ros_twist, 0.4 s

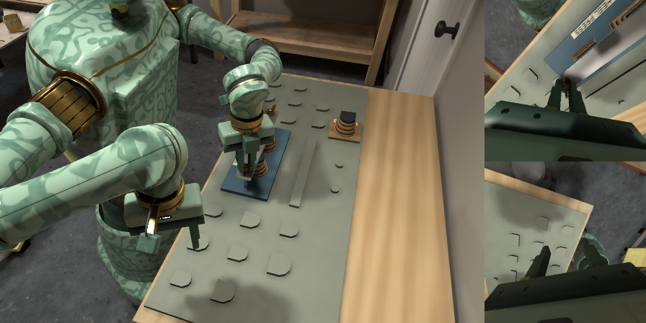R 398 -391 162, 0 0 -100, -87 -49 0, 60. L 439 -116 101, 0 -1 -100, 81 58 0, 14. Base. Camera 613 -672 686, -22 68 -70, 95 31 0

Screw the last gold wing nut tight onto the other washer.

right_twist: {linear: {x: 0.000, y: 0.000, z: 0.000}, angular: {x: 0.00, y: 0.00, z: 0.00}}
right_gripper: {position: 0.060}
left_twist: {linear: {x: -0.001, y: -0.001, z: 0.000}, angular: {x: 0.00, y: 0.00, z: -0.04}}
left_gripper: {position: 0.009}
cmd_vel: {linear: {x: 0.000, y: 0.000}, angular: {z: 0.000}}
